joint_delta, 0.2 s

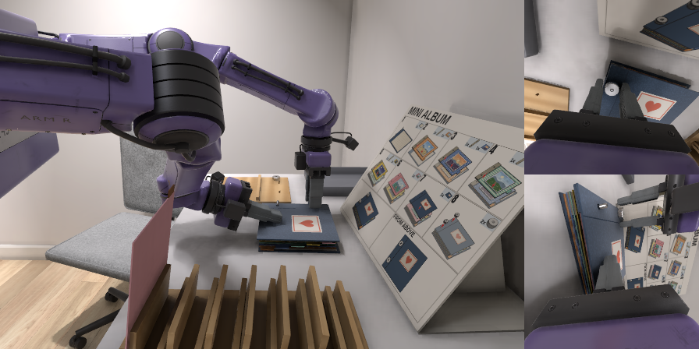R joints 85 -6 55 88 -13 105 3, 543 66 42, 93 -8 -37, 37 -4 93, 0. L joints 99 0 34 40 -16 -78 -145, 655 123 47, 0 0 -100, -19 -98 0, 32. Torso joints 736. Base. Camera 342 -581 348, 25 92 -30, 97 -26 0

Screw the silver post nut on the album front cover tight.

R499501500499501498500500 L505483456492551506756500 B500500500
